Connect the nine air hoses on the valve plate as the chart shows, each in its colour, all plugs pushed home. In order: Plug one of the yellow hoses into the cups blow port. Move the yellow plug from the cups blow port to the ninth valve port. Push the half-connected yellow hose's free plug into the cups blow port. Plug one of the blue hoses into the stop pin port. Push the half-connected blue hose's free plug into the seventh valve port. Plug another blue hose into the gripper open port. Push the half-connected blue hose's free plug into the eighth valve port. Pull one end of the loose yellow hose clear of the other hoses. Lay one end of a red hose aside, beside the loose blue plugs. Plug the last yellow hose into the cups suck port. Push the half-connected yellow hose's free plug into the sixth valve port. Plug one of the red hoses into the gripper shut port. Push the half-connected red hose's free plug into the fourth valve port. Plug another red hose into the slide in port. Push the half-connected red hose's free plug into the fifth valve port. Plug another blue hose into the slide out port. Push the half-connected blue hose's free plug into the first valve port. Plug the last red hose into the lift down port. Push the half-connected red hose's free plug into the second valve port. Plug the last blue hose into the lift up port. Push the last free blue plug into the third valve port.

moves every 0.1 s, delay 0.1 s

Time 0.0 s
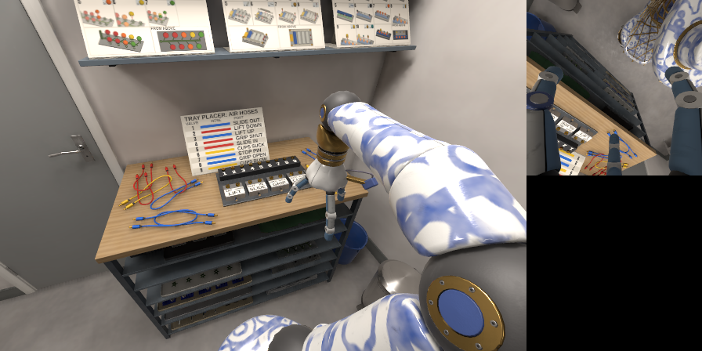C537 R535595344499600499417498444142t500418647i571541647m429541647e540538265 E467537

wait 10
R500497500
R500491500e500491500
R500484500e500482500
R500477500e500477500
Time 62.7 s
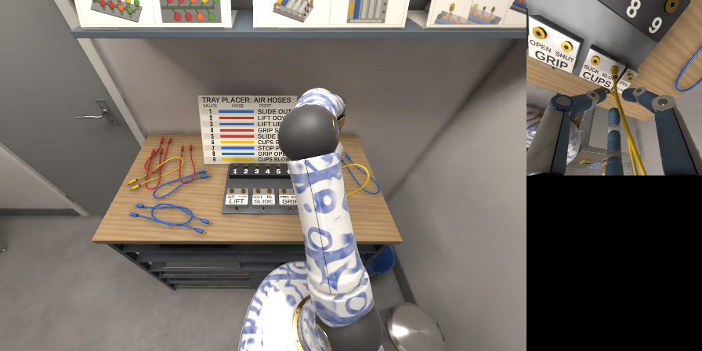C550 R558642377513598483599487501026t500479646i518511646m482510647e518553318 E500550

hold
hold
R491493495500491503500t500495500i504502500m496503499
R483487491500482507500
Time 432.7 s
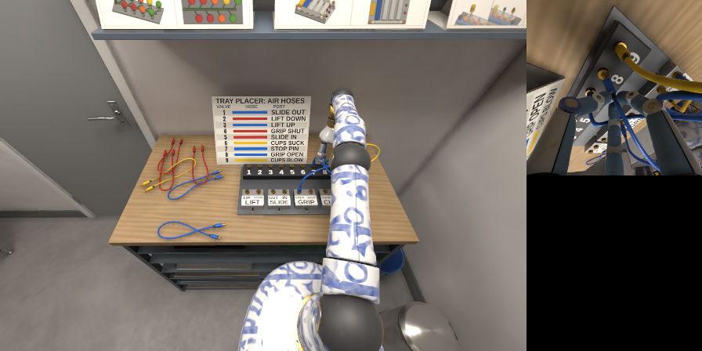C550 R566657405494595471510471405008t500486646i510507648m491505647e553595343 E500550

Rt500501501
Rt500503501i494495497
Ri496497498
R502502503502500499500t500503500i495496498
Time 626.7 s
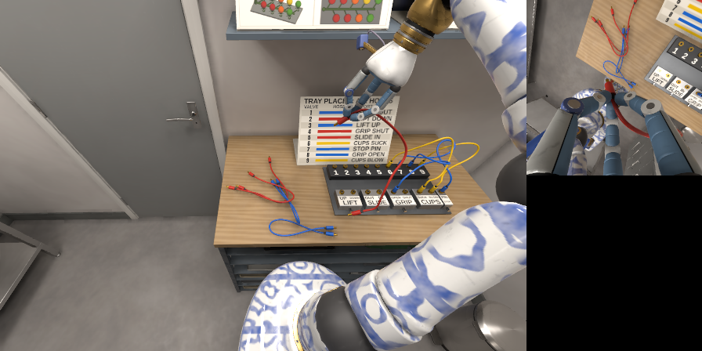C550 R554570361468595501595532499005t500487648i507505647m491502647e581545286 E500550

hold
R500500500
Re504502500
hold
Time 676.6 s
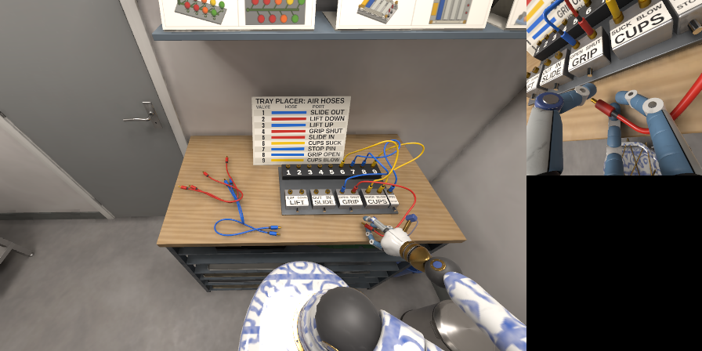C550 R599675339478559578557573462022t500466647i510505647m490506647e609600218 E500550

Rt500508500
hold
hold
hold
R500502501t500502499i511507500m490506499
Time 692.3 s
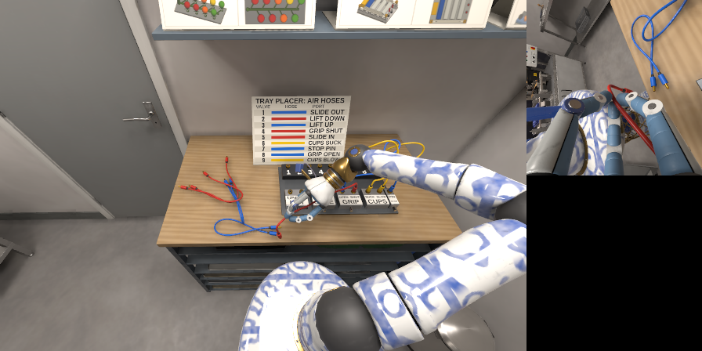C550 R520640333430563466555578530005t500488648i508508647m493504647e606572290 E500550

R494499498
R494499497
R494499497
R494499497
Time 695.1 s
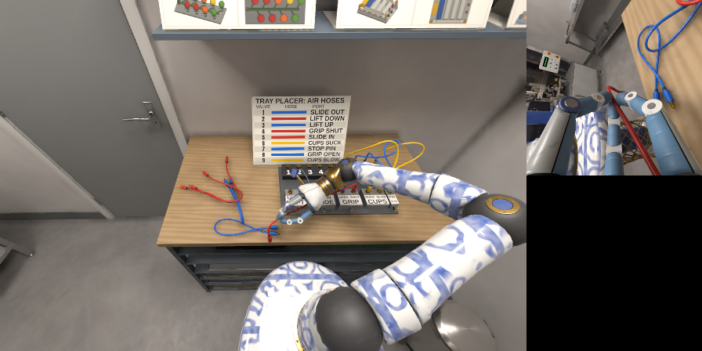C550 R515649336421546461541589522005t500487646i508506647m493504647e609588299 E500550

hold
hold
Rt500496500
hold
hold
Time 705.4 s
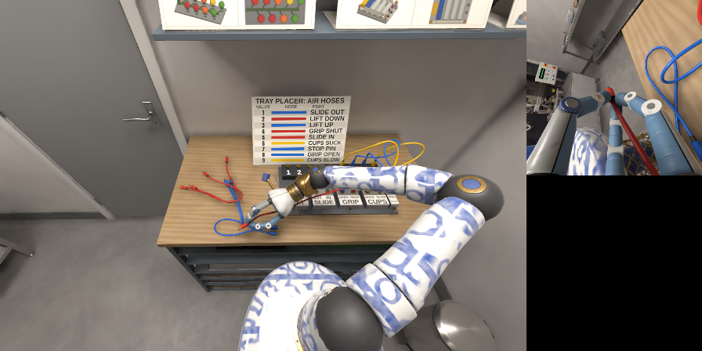C550 R491650333418547466542588520007t500487648i508506648m493508648e601586310 E500550

Rt500506500i496495498m502491498
hold
hold
Rt500499499i499501499m499496499
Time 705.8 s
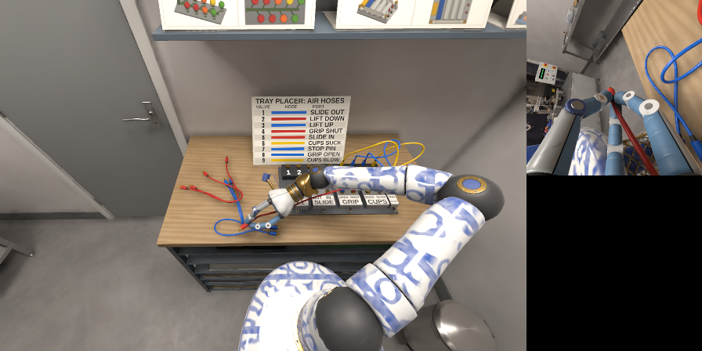C550 R491650333418547466542588520005t500488650i508504648m492507649e601586310 E500550

Rt500496499i500503499m497495499
Rt500497499i501503500m496494499
Rt500498498i500502499
Rt500503497i499499499m501493498
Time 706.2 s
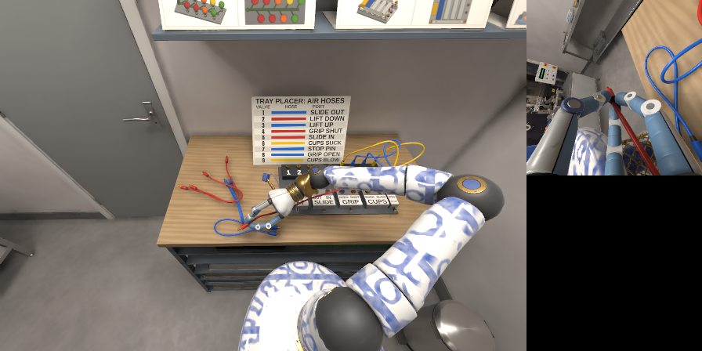C550 R491650333418547466542588520010t500485649i508507648m489505648e601586310 E500550

Rt500508495i496495497m506495496
Rt500512495i494492496m509498496
Rt500509497i495491496m511501496
Rt500507499i496490496m511501496
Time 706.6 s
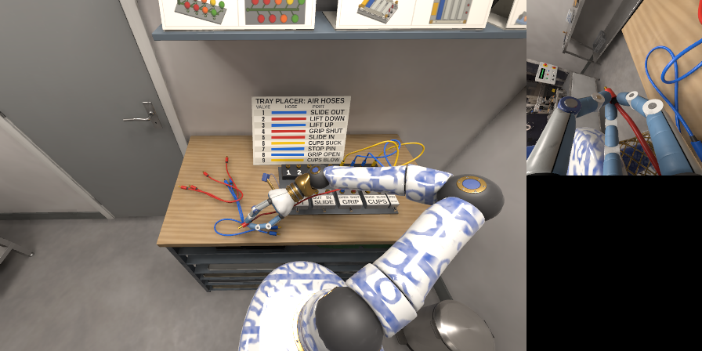C550 R491650333418547466542588520008t500488646i509508648m488503648e601586310 E500550

Rm511501496
Rt500506499i495492496m511501495
hold
hold
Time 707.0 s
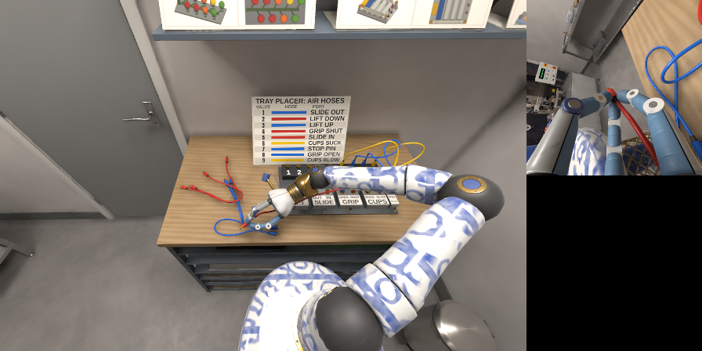C550 R491650333418547466542588519008t500488648i512506648m493507647e601586310 E500550

hold
hold
R510487507503501493500
R521475514506503485500
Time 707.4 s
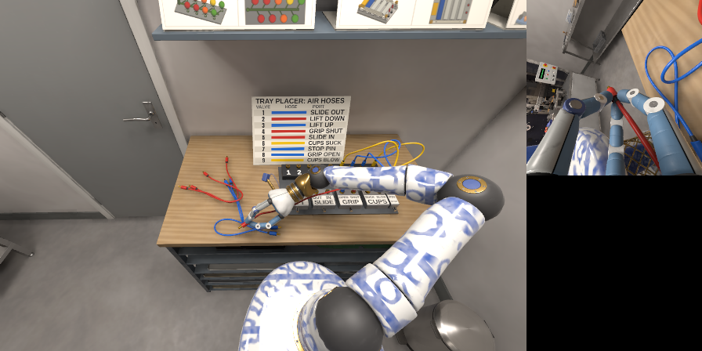C550 R491650334419547466543588520007t500488648i513506648m495508646e601582309 E500550

R526470517507505482500
R527471520506505482500
R527472525505506482500e477456477
R525474529505507482500
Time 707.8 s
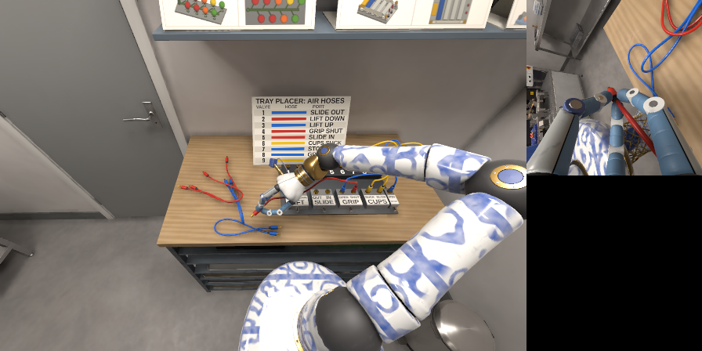C550 R503638342432569477565572523007t500488648i513505648m496508645e592560297 E500550

R523478530504508483500
R521483531503510484500
R520487534502512484500
R520489535502512485500
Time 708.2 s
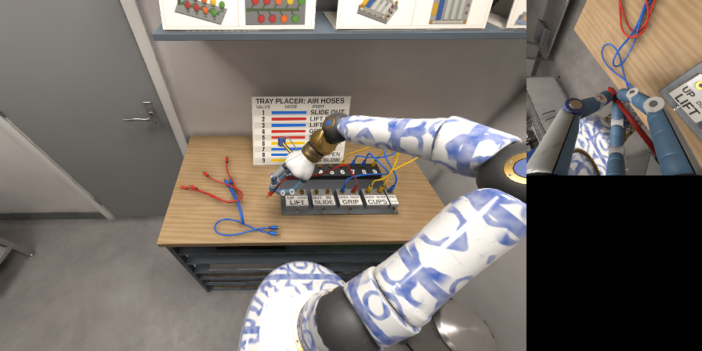C550 R513630355448585489583553516007t500488648i514505648m496508645e580548294 E500550

R520490536502513485500e476489505
R520491534503513486500
R517492528503511489500
R513494521503508492500
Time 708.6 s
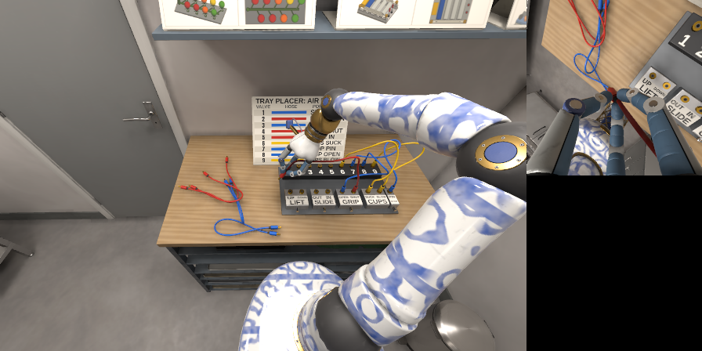C550 R522626369465594499594535501007t500488648i514505648m496508645e572544296 E500550

R508497512502505495500
hold
hold
hold
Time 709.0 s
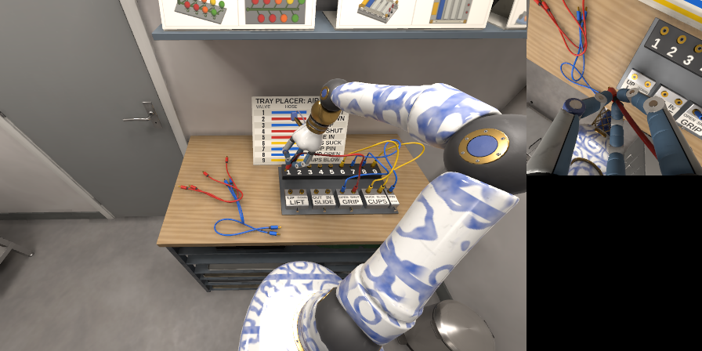C550 R525624374470595503595530496007t500488648i514505648m496508645e570543297 E500550

hold
hold
R510503511500505492500
R520507522500510485500
R523510528501512482500
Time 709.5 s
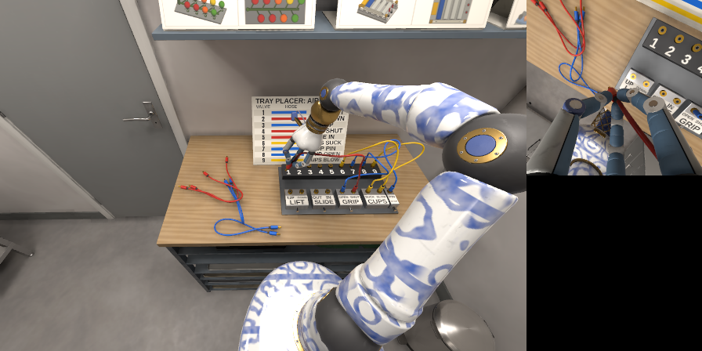C550 R528625377478597504597523492007t500488648i514505648m496508645e566543300 E500550

R524511528502512482500
R525511528503512481500e485508522
R526512529504513481500
R527514529504513483500
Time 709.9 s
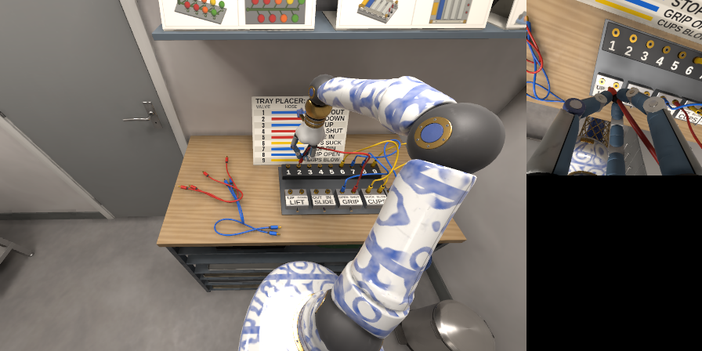C550 R539630388504600507597498475007t500488648i514505648m496508645e560547309 E500550

R527517528504513485500
R527521527504512488500
R528525527503511492500
R529527525502510496500
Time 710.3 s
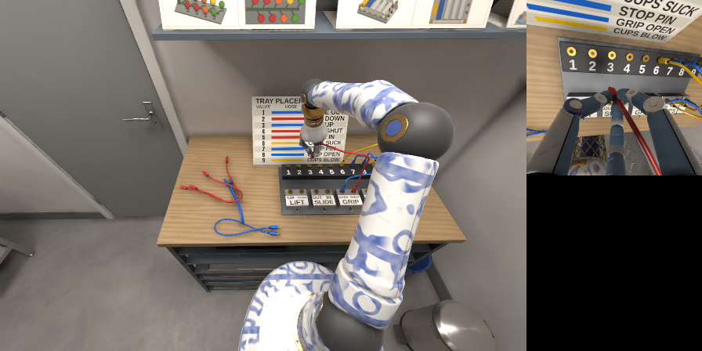C550 R551637399523597509589482458007t500488648i514505648m496508645e557554319 E500550

R529526523501509498500
R523522518501507499500
R517516514501505499500e506518513
R509509507501503499500
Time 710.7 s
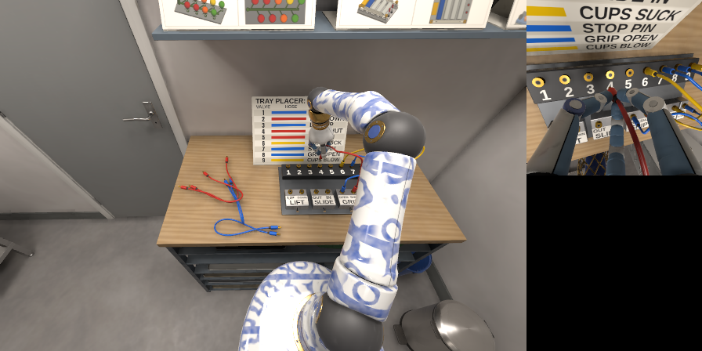C550 R561648408526596506583481448007t500488648i514505648m496508645e559564327 E500550

R504503502
hold
R500499500
hold
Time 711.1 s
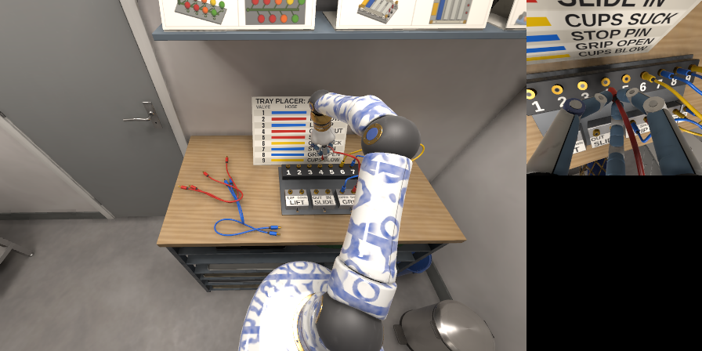C550 R563649409527596507582480446007t500488648i514505648m496508645e559565328 E500550

R500501500
R498508502
R496515504
R497512503
hold
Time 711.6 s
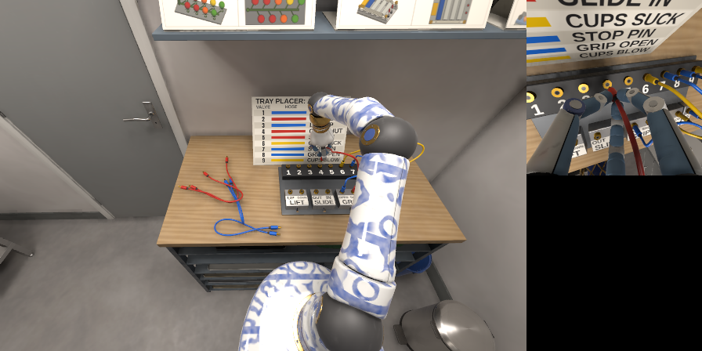C550 R562653410527596506582480446007t500488648i514505648m496508645e559567330 E500550

hold
hold
hold
hold
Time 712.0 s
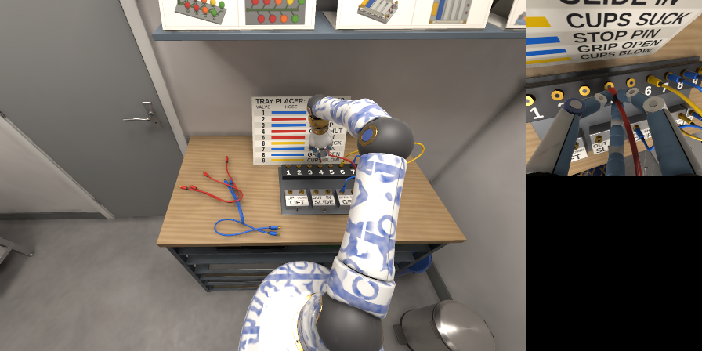C550 R562654410527596507582480446007t500488648i514505648m496508645e559567330 E500550

hold
R500501500
R500503499
R500505499
R500505499
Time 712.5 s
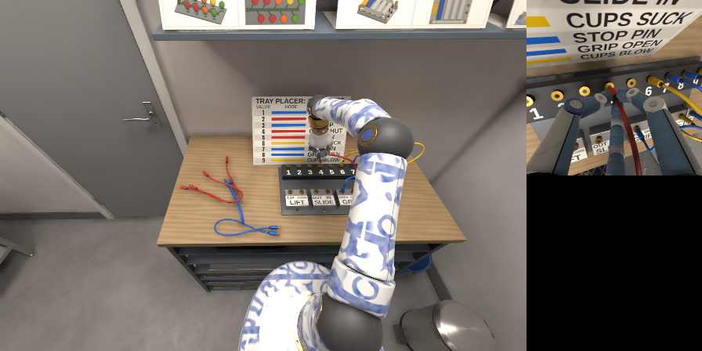C550 R562654410527596507582480446007t500488648i514505648m496508645e559567330 E500550

R500505498
R501505498
R501505499
R501504499
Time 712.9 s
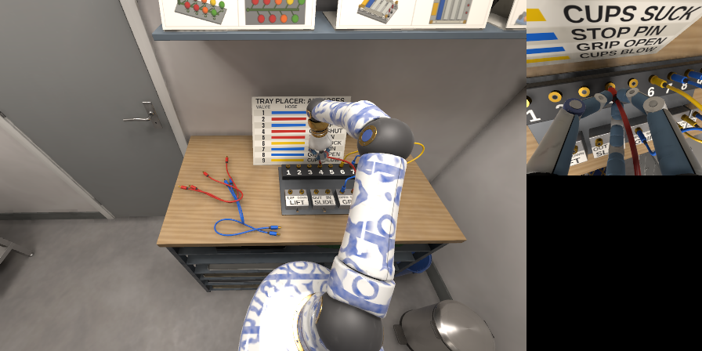C550 R562657409527596507582480446007t500488648i514505648m496508645e559568330 E500550

R500502499
R500502499
R500503500
hold
